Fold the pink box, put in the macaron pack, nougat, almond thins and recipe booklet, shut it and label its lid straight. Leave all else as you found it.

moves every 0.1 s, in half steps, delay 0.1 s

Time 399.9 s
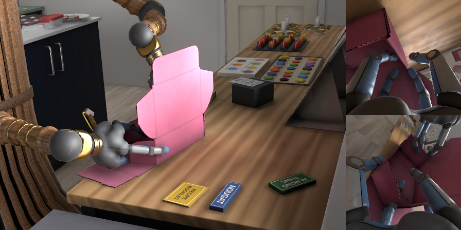C520 R462644584557534575580499440155t500421678i532505689m501595679r487507684e343616598 L501632621549582470525519595050t500535679i534499679m500465679r465500679e470572745

L501500494511518492500i499503500e523468491
L503500493511518492500
L503500493510516493500
L499502496507512495500i499504499
L500500497505508497500
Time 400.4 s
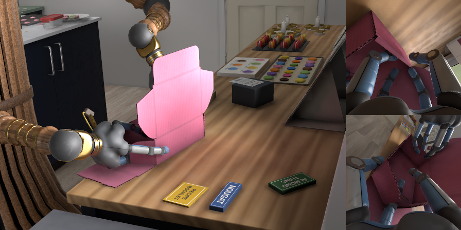C520 R462644584557534575580499440155t500421678i532505689m501595679r487507684e343616598 L501631619550581470542508591050t500535679i535499679m500465679r466501679e476565743

hold
Lr499499500
Li498505500
hold
L500502500r498499501
L500506503503502500500
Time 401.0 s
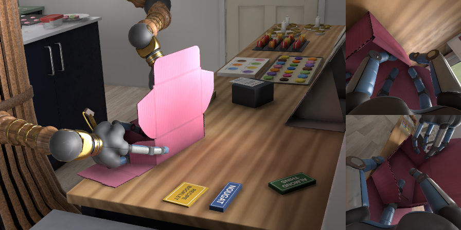C520 R462644584557534575580499440155t500421678i532505689m501595679r487507684e343616598 L501631619550581470544507590050t500535679i535499679m500465679r466500678e477564743

L498508504504502499500i498505499
L500508503504502499500
L500506503i501505500
Li502505501r500500499
Li503506501
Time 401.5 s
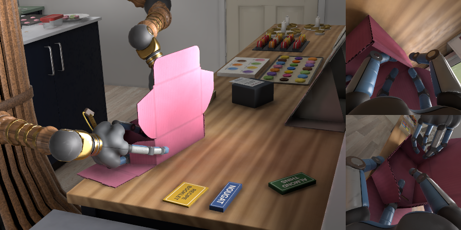C520 R462644584557534575580499440155t500421678i532505689m501595679r487507684e343616598 L501633620549582471546505589050t500535679i532499678m500465679r465500679e477563743

Li504506501
hold
L498502501502502499500i505506502
L500502503504504499500
L501502504506506498500i506506502
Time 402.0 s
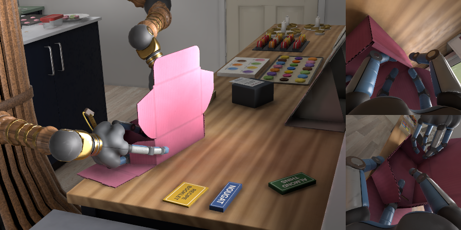C520 R462644584557534575580499440155t500421678i532505689m501595679r487507684e343616598 L501633620549582470546504589050t500535679i532500678m500465679r465500678e477563743

L501502504505506497500i506506502
L500502503503504498500r500500501
Li506508502
Li507508502
hold
Li507509502
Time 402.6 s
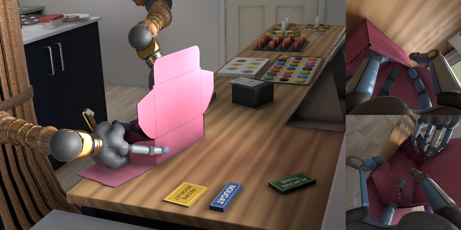C520 R462644584557534575580499440155t500421678i532505689m501595679r487507684e343616598 L501633620550582471550501587050t500535679i533498678m500465679r465500679e478562743

L501502504503502500500i508509502
L499502506504506499500
L499502506506506498500i508510502
L501504504506506498500
Li508511502
L502502506i509512503
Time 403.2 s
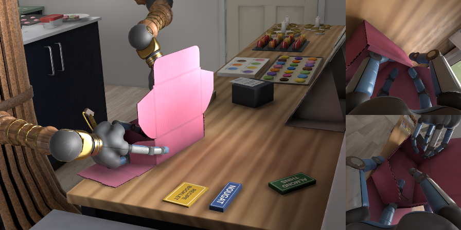C520 R462644584557534575580499440155t500421678i532505689m501595679r487507684e343616598 L501633620549582470553499585050t500535679i533498678m500465679r465500679e479560743

L502502506502502499500
Li509513503
Li509513502
L503502508504502499500
L503502508506504498500i510514502
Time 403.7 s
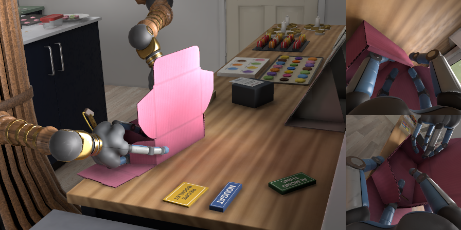C520 R462644584557534575580499440155t500421678i532505689m501595679r487507684e343616598 L501633620549582470554499584050t500535679i534498679m500465679r465500679e479560743

L504502509505506497500
L505502511505506497500i510515502
L505502511506506498500
Li509517502
Li509518502
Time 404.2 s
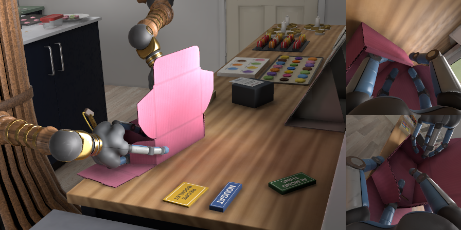C520 R462644584557534575580499440155t500421678i532505689m501595679r487507684e343616598 L501632620549582470557496582050t500535679i535497679m500465679r465500679e480558743

Li509519502
Li509519501
L505504511504500499500i509520501
L506504513501496502500
L506502515498494501500i509521501
L506502515497492502500i509521501
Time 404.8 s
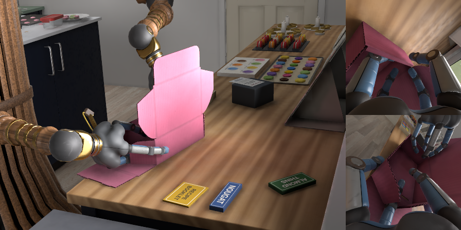C520 R462644584557534575580499440155t500421678i532505689m501595679r487507684e343616598 L501633620549582470555498584050t500535679i535497679m500465679r465500679e479559743

Rt500502501 L505502514500494503500i509522501
Rt500504501
Rt500506501 L505504511i508522501
Rt500510501 Li508522500
Rt500514501 Li508523500
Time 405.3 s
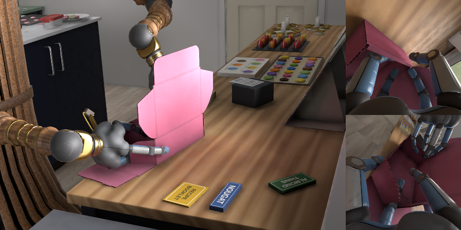C520 R463644584556534576580499441155t500420679i532505689m501594679r487506683e343616598 L501632621549582470552501586050t500535679i535498679m500465679r465500679e478561744

Rt500516500
Rt500518499 L505506511
L505508511i508523500
L506510513
Rt500502499 L508512511i509523501
Rt500503499 L508514511
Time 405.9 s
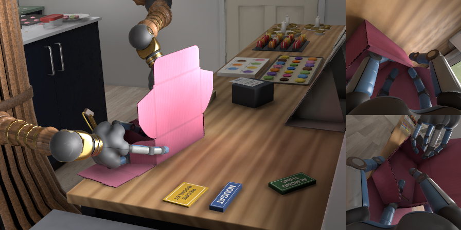C520 R462644584556534576581499441154t500422679i532505689m501596679r487508683e343616598 L501633621548582470552501586050t500535679i533499678m500465679r465500679e478561744

Rt500505498 L507516510503500498500i511524502
Rt500508499 L507516510
Rt500511499 L507518510i514523503
Rt500514500 L507520510i515523503
Li516523503r502499499
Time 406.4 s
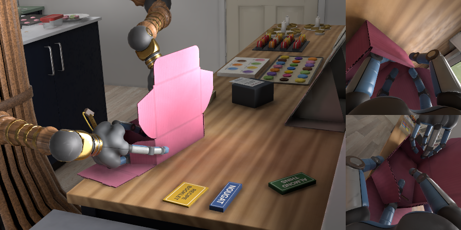C520 R462644584557534575580499440155t500420678i532505689m501595679r487507683e343616598 L500634621549582470551501586050t500535679i530500677m500465679r464501679e477562744

L510520510i518523504
Rt500503501 Li519522504r503498499
Rt500505502 L510518510
Rt500507502 Li520522505r504498500
Rt500510502 L510520510i521522505r504497500
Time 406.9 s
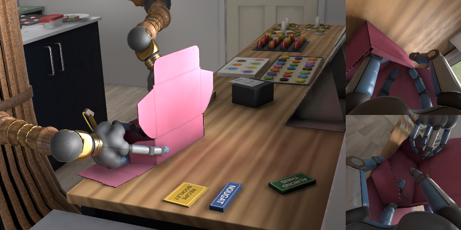C520 R462644584556534575580499441155t500420679i532505689m501595679r487506683e343616598 L500634620549581469551501586050t500535679i531501677m500465679r463501679e477562744

Rt500513501 L510522510i521522505r505497500
Rt500515499 L508526511i521522504
L509530513
L509532513r506496500
Rt500502499 L511532512505500504500i521522503
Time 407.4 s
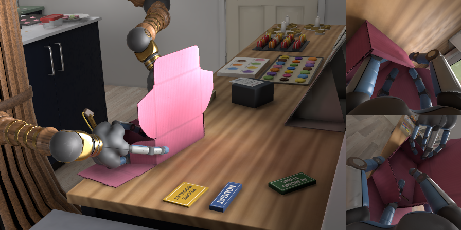C520 R462644584556533576581499441154t500422680i532505689m501596679r487508683e343615597 L500634621550580469551501586050t500535679i533500679m500465679r463501679e477563744

Rt500502498 L511534512r508496499
Rt500504497 L511538512i522521503
Rt500507498 L511540512508500504500
Rt500510499 L511542512r509497500
Rt500512501 L510544510508500504500i522522504r510497500
hold
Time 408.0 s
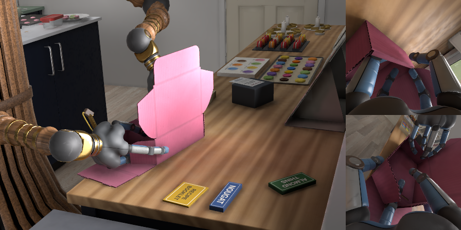C520 R462644584557534575580499440155t500420677i532505689m501595679r487507683e343616597 L500635621551580468551502586050t500535679i534500679m500465679r462500679e476564745

R498516494 Li523521504r511497500
R498518494t500502501
Rt500503502 Lr512497499
Rt500505502 L509542513
Rt500508502 L509540513509502506500r513498498
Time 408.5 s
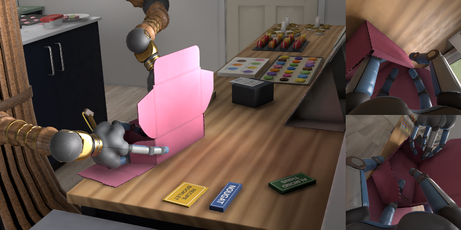C520 R462644584556533576581499441156t500420679i532505689m501596679r487507683e344615597 L501634621551580468551502586050t500535679i534500679m500465679r463500680e476564745

Rt500510501 L510538515r513498498
Rt500512499 L511534516511504505500
L513532515i522522503r514498498
L512530514511504505500r514499497
R498516494t500502499 L511528516511506505500i521523502
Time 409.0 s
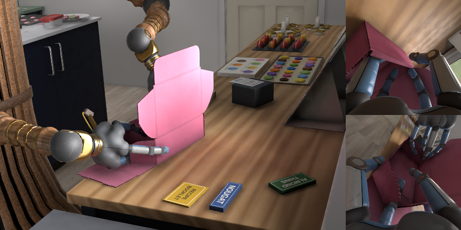C520 R462644584556534576581499441155t500421680i532505689m501596679r487507683e343616597 L501634621551580468552501586050t500535679i536499680m500465679r464499680e476563745

Rt500503498 L513526518512506504500r513499496e513480498
Rt500505498 L513524518i519524502r513499496
Rt500508498 L513522518512504504500i518526502
Rt500511499 L511520519
Rt500514501 Li516528501r512500496
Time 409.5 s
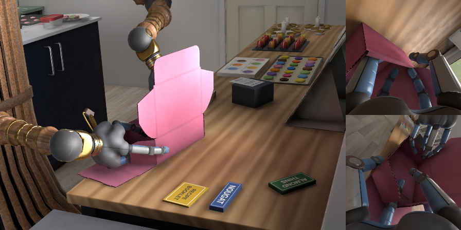C520 R462644584557534575580499440155t500420677i532505689m501595679r488506683e343616598 L501634621551580468554499584050t500535679i538496680m500465679r466499680e478561745

Li515529501
Li514529501r512501496
Rt500503501 Li514530500
Rt500505501 L510520518i513531500r512501495
Rt500507501 L508518514i512531500
